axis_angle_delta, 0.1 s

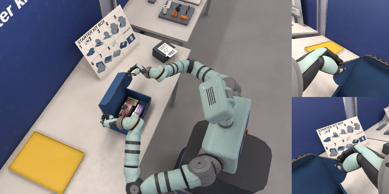R 660 -139 999, 68 52 -52, 56 -82 -8, 0, tips 13 33 103, 18 43 105, 4 44 104. L 655 155 1000, 68 -50 -53, -55 -83 7, 0, tips 12 -34 103, 17 -43 105, 3 -43 105. Base. Camera 234 584 2137, 21 -47 -86, -91 -41 0

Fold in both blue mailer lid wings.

right position: -0.2 0.3 0.0; rotation: -0.15 0.23 -0.96 1.0; gripper: 0.0; thumb: 0.5 2.2 -1.0; index: -0.2 -1.6 -0.9; middle: 0.0 -1.0 -0.5
left position: -0.2 -0.2 -0.1; rotation: 0.01 0.02 1.00 1.7; gripper: 0.0; thumb: 0.4 -2.5 -1.3; index: 0.0 1.7 -0.9; middle: 0.2 1.3 -0.8
base: 0.0 0.0 0.0
